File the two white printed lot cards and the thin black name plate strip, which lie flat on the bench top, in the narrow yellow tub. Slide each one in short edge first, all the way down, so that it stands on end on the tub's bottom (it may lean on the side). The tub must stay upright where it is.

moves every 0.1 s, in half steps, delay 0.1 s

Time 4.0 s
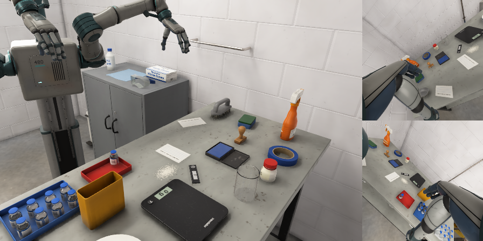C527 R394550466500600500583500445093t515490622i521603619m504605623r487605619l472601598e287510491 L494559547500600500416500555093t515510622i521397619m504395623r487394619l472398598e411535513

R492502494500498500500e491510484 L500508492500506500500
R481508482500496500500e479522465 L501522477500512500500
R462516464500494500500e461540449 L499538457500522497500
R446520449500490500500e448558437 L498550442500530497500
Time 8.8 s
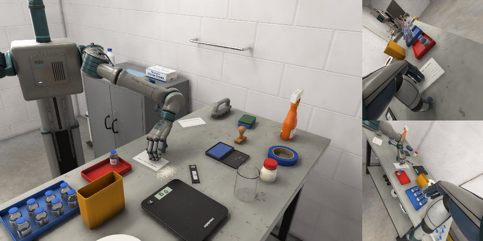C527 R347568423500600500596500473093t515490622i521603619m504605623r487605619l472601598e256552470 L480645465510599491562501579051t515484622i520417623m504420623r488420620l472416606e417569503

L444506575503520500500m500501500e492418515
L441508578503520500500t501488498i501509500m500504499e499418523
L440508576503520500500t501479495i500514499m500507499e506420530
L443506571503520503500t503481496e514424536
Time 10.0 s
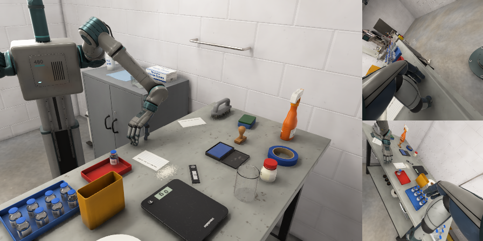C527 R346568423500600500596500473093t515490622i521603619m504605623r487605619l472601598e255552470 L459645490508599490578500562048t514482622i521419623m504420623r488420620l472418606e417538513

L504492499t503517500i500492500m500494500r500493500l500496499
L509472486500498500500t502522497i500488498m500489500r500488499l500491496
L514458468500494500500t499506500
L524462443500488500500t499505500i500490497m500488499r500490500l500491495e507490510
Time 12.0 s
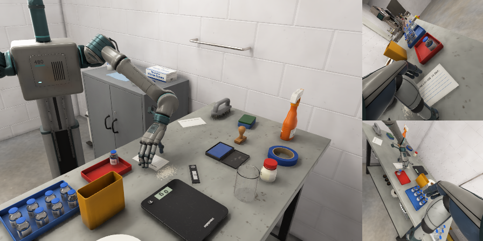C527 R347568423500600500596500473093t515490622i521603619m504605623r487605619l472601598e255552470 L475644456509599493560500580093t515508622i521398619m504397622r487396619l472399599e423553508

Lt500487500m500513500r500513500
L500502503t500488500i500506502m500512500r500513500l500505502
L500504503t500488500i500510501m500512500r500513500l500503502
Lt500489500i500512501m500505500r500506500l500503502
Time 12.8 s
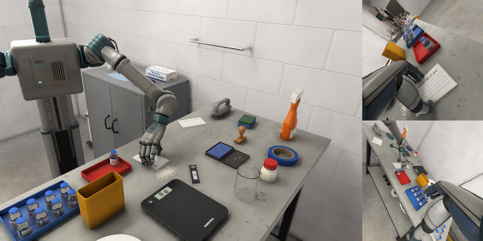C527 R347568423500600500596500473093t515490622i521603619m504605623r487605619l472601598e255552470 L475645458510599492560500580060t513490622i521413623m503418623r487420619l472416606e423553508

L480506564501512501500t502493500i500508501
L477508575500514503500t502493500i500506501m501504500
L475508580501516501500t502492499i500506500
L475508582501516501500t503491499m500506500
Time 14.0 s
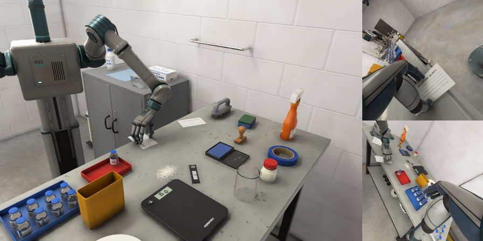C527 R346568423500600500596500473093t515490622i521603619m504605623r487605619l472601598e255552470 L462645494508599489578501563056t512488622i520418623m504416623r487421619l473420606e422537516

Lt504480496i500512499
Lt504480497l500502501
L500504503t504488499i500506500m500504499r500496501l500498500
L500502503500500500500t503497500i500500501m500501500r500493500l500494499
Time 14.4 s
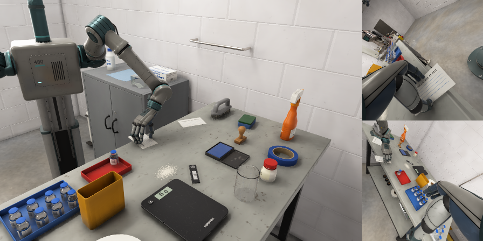C527 R346568423500600500596500473093t515490622i521603619m504605623r487605619l472601598e255552470 L462645494507599490578501562056t512488622i520418623m504416623r487421619l473421607e422537516

L503498503t504513500i501484498m500485500r500480500l499482494
L501494501t503520499i501481496m500483499r500484500l499484494
L501484501t502520499i501482496m500486499
L500470503500498500500t500504499i500498499m500499499r500498499l500498499
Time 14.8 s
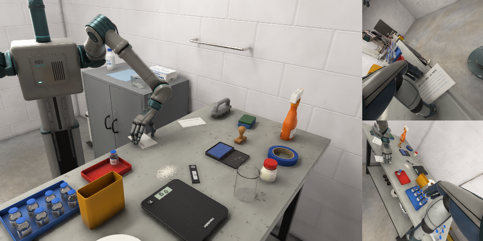C527 R347568423500600500596500473093t515490622i521603619m504605623r487605619l472601598e255552470 L463644494507599490578501562086t515502622i521402621m504401623r487403620l472404601e422536516

L494458508494492503500t500501500i500501500m500499500r500497500l500498499
L489454515488486505500t500497500m500502500r500499500l501500500
L488468522483482508500t500499500l500501500
L485486528478476509500t500497500i500503501m500504500r500503500l500502501
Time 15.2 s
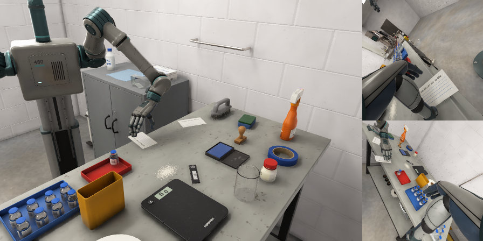C527 R347568423500600500596500473093t515490622i521603619m504605623r487605619l472601598e255552470 L461635496506599484574506567089t515504622i521401620m504401623r487401620l472402601e420530520

L483500529477474510500
L482502530475474512500t500496500i500500501m500504500r500504500l500499500
L480504529475474512500t500496500i500497499m500502500l500502501
L480504529477474510500t500485501i500503501m500505501r500503500l500503502
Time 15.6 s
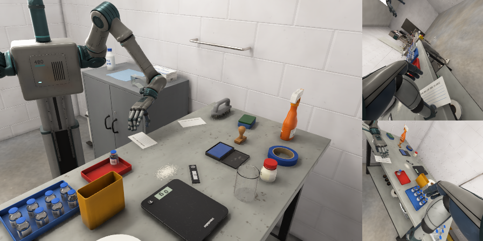C527 R347568423500600500596500473093t515490622i521603619m504605623r487605619l472601598e255552470 L457634502504595468558524578082t515500622i521402621m504405623r487405620l472403601e425525528

L480504529476472509500t500497500i500504501m500503500r500502500
L480506529474472510500t500498500i500509502m500505500r500504500l500504502
L480506529475474512500t500501499i500505501m500505500r500504500l500504502
L482508527477474510500i500509501m500505500r500504500l500504502
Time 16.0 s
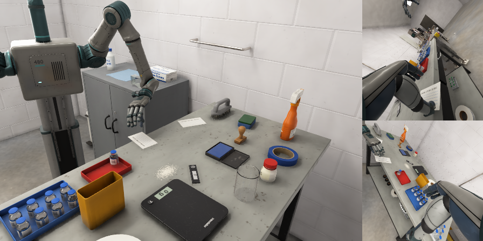C527 R347568423500600500596500473093t515490622i521603619m504605623r487605619l472601598e255552470 L452635508506586450537545581069t515494622i521409622m504411623r487409620l472409604e438525541

L488510519477474510500t500498500i500507501m500505500r500504500l500504501
L491514511477474510500t500498500i500507500m500505500r500504500l500504501
L496518504477474510500t500497500m500505500r500504500
L499524499474472510500t500492500i500503500m500505500r500504500l500505502
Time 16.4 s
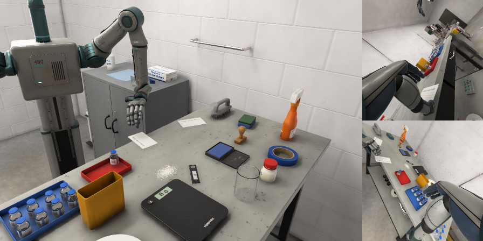C527 R347568423500600500596500473093t515490622i521603619m504605623r487605619l472601598e255552470 L450638510511576437517561577059t516491622i521418623m504417623r488414620l472414605e451532554

L503524494476472509500t499497500i500503500m500504500r500504500
L502524493477474510500t499492500i500505500m500505500r500504500l501506502
L500522492475474512500t500494500i500506500m500503500r500507500
L500522492474474510500t500499500i500503500m500502500r500504500
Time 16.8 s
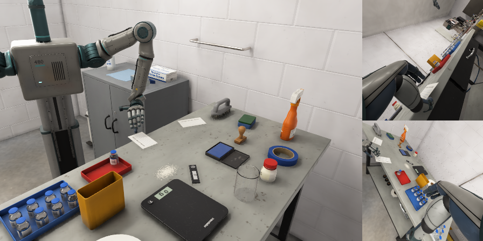C527 R347568423500600500596500473093t515490622i521603619m504605623r487605619l472601598e255552470 L450642509519566428499574568047t515484622i521422623m504422623r488419620l472420607e460544564

L500522492476474509500t500499500m500501500r500504500l500501500
L500520494478476509500t500499500
L500516497484482506500i500502500m500502500
L500512497490488504500t501488497i500507499m500504499
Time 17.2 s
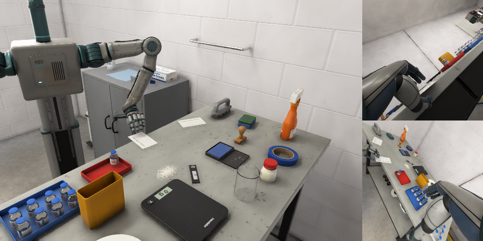C527 R347568423500600500596500473093t515490622i521603619m504605623r487605619l472601598e255552470 L451646507530555422483584552044t515482622i521424623m504424623r488423620l473422607e465564581

Lt500499500i500499500m500499500l500501500
Li500497500m500498500
hold
L500500500l500501500
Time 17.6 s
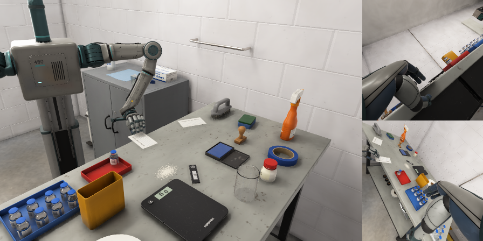C527 R347568423500600500596500473093t515490622i521603619m504605623r487605619l472601598e255552470 L451647507532553421480585549041t515480622i521424623m504424623r488424620l473422607e465570587

Lt500494500i500505500m500506500r500506500l500510501
L503502494t500497499i500504500m500501500r500505500l500504501
L505504487t501489498i500505500m500502500r500505500l500502500
L503504489t500496500i500504500m500505500r500506500l500504500
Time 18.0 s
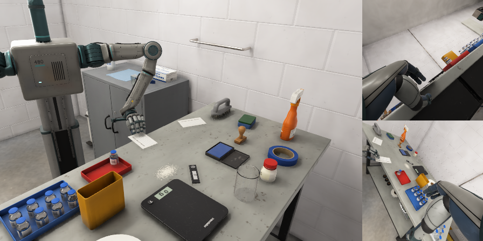C527 R347568423500600500596500473093t515490622i521603619m504605623r487605619l472601598e255552470 L452647506532553421480585549035t515477621i521428623m504426623r488428620l473428608e465570586

Lm500505500r500506500
Lt499499501i500504500m500505500r500506500l500506500
Lt500497500i500504500m500505500r500506500l500505500
L499498499t500496500i500504500m500505500r500506500l500505500
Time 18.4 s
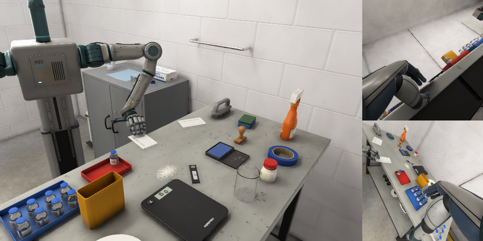C527 R347568423500600500596500473093t515490622i521603619m504605623r487605619l472601598e255552470 L452648505532553421480585549025t515472622i521433623m504432623r488436620l472434608e465571586

L499496499t500496500i500504500m500505500r500506500l500505500
Lt500496500i500504500m500505500r500506500l500505500
Lt500496500i500504499m500505500r500506500l500505500
Lt500496500i500504499m500505500r500506500l500505499
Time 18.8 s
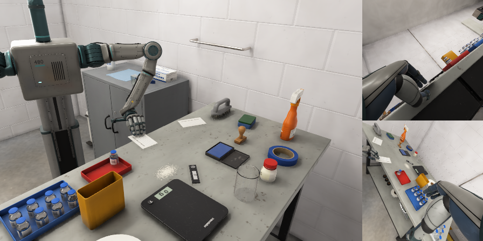C527 R347568423500600500596500473093t515490622i521603619m504605623r487605619l472601598e255552470 L452647505532553421480585549014t515467622i521438623m504439623r488444620l472440608e465571586

Lt500496500m500505500l500505499
Lt500496500i500500501m500505500
Lt500496500m500505500r500501499l500501500
L501500501t499500500m500504500
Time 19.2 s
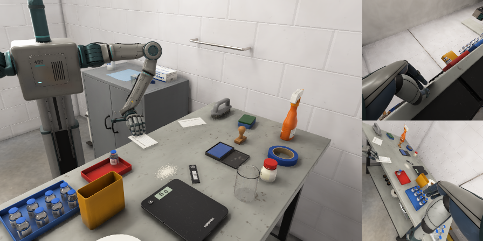C527 R347568423500600500596500473093t515490622i521603619m504605623r487605619l472601598e255552470 L452647505532553421481585549006t515463622i521440622m504445623r487447620l472446607e465571586

L501498501t500501500i500503500m500500499
Li500505499l500501500
L501498499i500505499
Li500505499
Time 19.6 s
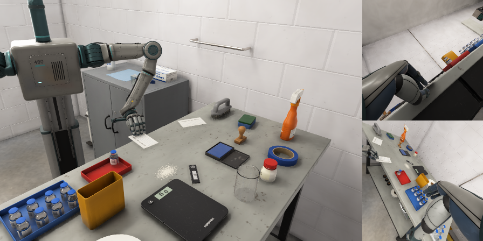C527 R347568423500600500596500473093t515490622i521603619m504605623r487605619l472601598e255552470 L452647505532553421480585549005t515464622i521444622m504445623r487448619l472446607e465570586

Lt500493498i500502500m500501500
Lt502481493i499507498m500504499r500502499
Lt503472487i499512495m501508497r501503499l500502500
L500498500t504473486i499515494m501509496r501504498
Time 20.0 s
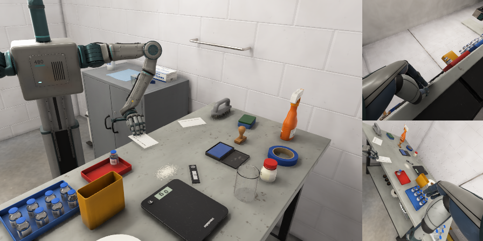C527 R347568423500600500596500473093t515490622i521603619m504605623r487605619l472601598e255552470 L452647505532553421480585549000t515460622i521446621m504446623r487448619l472447607e465570585

L501484499t503473485i499515493m501510495l500502499
L505466493501500504500i498515494
L512438484505500506500
L522418477510498508500
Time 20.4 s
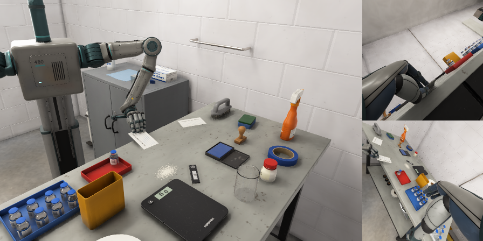C527 R347568423500600500596500473093t515490622i521603619m504605623r487605619l472601598e255552470 L453641504531554422479584550000t517460621i525448620m505447622r488449619l472449606e465565583

L533408468512498510500
L540408461515498513500t502472485i494511495m499507497
L534414448516496515500e398364447
L519424434513496515500e400396467
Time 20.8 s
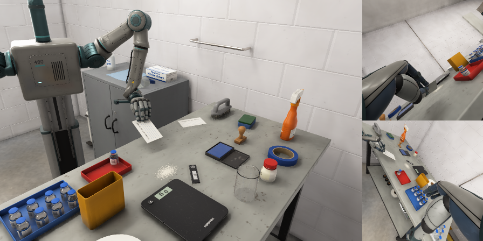C527 R347568423500600500596500473093t515490622i521603619m504605623r487605619l472601598e255552470 L460622497526564428472577557000t516460621i522448620m504448622r488449618l472449606e454533566

L501436421513496515500e409424475
L490446409515496513500t505473485i501514494r500501500
L480454404514498512500
L476456403514498512500
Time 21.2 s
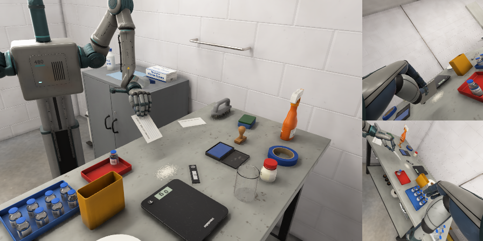C527 R347568423500600500596500473093t515490622i521603619m504605623r487605619l472601598e256552470 L460610479520573435462567564000t515459621i517447620m503449622r488451618l472449606e434515559

L473456402514498512500
L471456400513498515500
L475458401512500513500t503474487
L481458401514500512500
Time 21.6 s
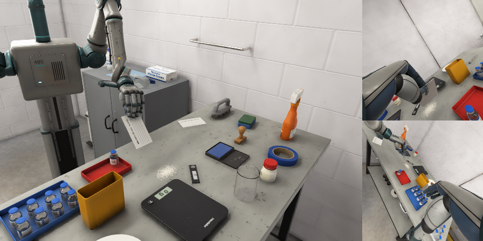C527 R347568423500600500596500473093t515490622i521603619m504605623r487605619l472601598e256552470 L455600456512582444454555570000t515458621i517447620m503449622r488451618l472449606e421510552

L483458402514498512500t503475487i503517493
L481456399514498512500
L478456398514498512500
L476458400512498513500
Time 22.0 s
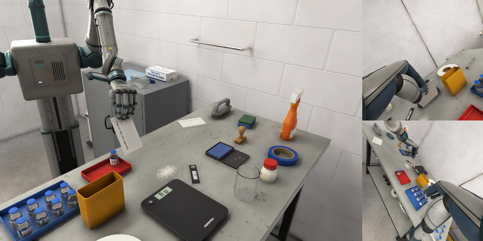C527 R347568423500600500596500473093t515490622i521603619m504605623r487605619l472601598e256552470 L451592437506587451449544574000t515458621i518447620m503448622r488451618l472449606e415510545

L479462400512498513500
L486470402514498512500
L489480399514498512500
L491490398511498512500t502475486r500501500
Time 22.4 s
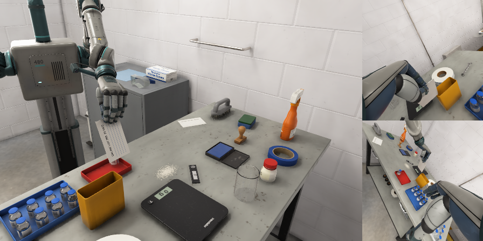C527 R347568423500600500596500473093t515490622i521603619m504605623r487605619l472601598e256552470 L448584415497592461444531577000t516458621i518447620m503448622r488451618l472449606e409516531

L493498403511500512500
L497504413511500509500
L499504431508498506500t501476486i502518492r500502499
L500502449504498504500
